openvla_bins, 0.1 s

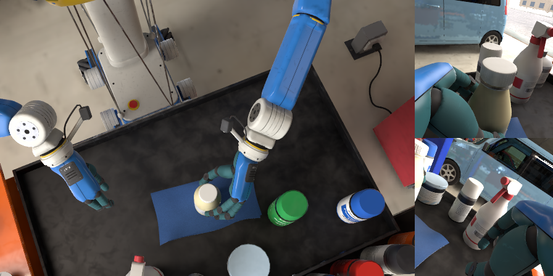R -217 122 954, 29 39 87, 40 78 -48, 13, tips 15 27 125, 15 67 125, 6 43 74. L 1 128 977, -74 37 56, -26 -93 26, 53, tips 14 -16 124, 21 -84 128, 3 -84 126. Base. Camera 2013, 1 -28 -96

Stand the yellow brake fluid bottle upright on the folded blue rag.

128 128 128 128 128 128 35 128 128 128 128 128 128 128 128 128 128 128 128 128 128 128 100 128 128 128 128 128 128 128 128 128 128 128 128
